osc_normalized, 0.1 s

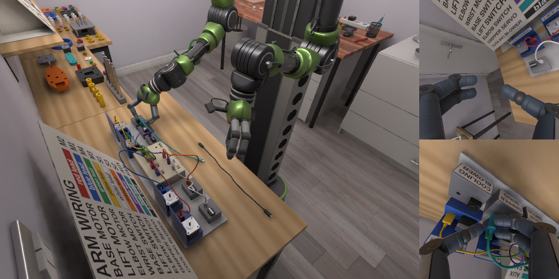R 494 -160 864, 53 15 -83, -58 78 -23, 15, tips 0 -17 130, 12 15 131, -12 15 131. L 445 333 1067, 57 55 -61, -29 -56 -77, 37, tips 0 27 129, 12 -26 131, -12 -27 130. Base. Camera 721 608 1502, -43 -57 -70, -81 59 2

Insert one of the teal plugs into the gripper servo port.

[0.000, 0.000, 0.000, 0.000, 0.000, 0.000, 0.92, 0.000, 0.000, 0.000, 0.000, 0.000, 0.000, 0.000, 0.000, 0.000, 0.000, 0.000, 0.000, 0.000, 0.000, 0.000, 0.42, 0.000, 0.000, 0.000, 0.000, 0.000, 0.000, 0.000, 0.000, 0.000, 0.000, 0.000, 0.000]
